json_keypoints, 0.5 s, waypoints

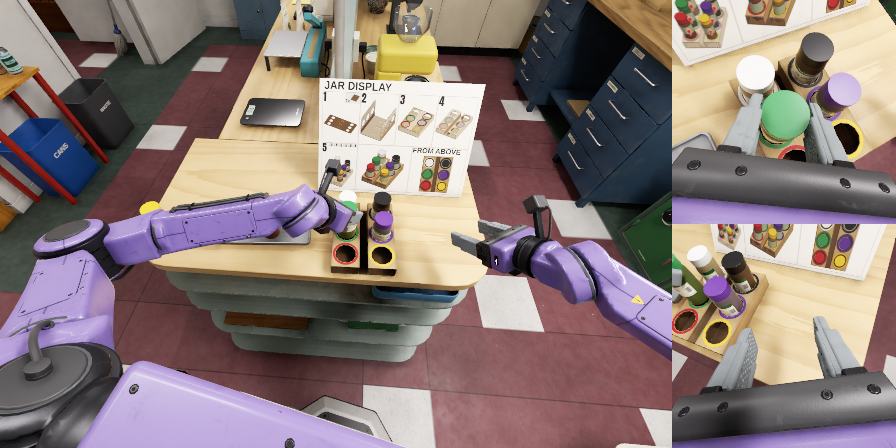R 531 -157 153, 61 53 -59, 65 -76 0, 60. L 544 109 120, 65 -27 -71, -39 -92 0, 45. Base. Camera 121 19 661, 57 16 -81, 27 -96 0
{"right": {"points": [457.5, -220.3, 223.6, 504.5, -126.3, 153.1, 557.1, -187.1, 153.0]}, "left": {"points": [466.1, 141.7, 205.0, 531.7, 79.2, 120.0, 556.9, 138.7, 120.3]}, "base": [0.0, 0.0, 0.000]}

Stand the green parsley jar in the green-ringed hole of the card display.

{"right": {"points": [457.5, -220.1, 223.7, 504.5, -126.1, 153.2, 557.1, -186.9, 153.0]}, "left": {"points": [465.8, 142.0, 170.2, 533.4, 84.0, 85.3, 554.8, 134.4, 85.5]}, "base": [0.1, 0.0, 0.000]}
